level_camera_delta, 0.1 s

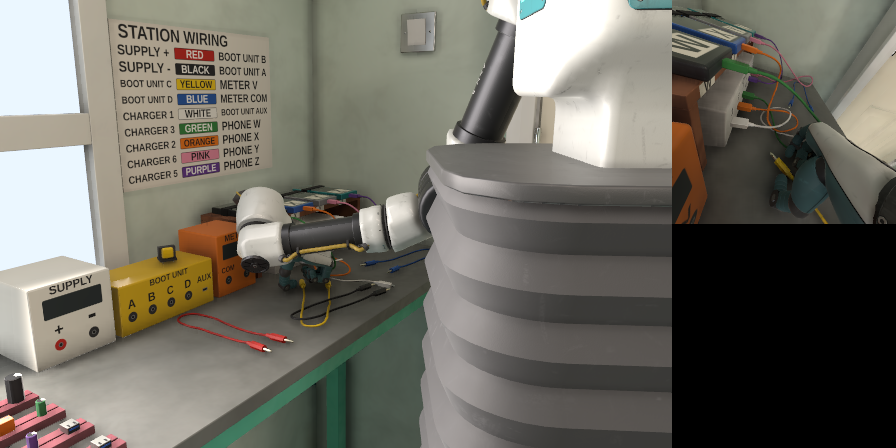R -64 360 1016, -9 95 31, 81 -11 57, 15, tips 17 26 106, 17 68 108, 7 44 74, -10 40 66, -22 39 59. Base. Camera 361, 0 23 97, 100 0 0

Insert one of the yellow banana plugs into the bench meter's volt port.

R499509499500500500501t500500500i500500500m500500499r500500500l501500500 B500500500
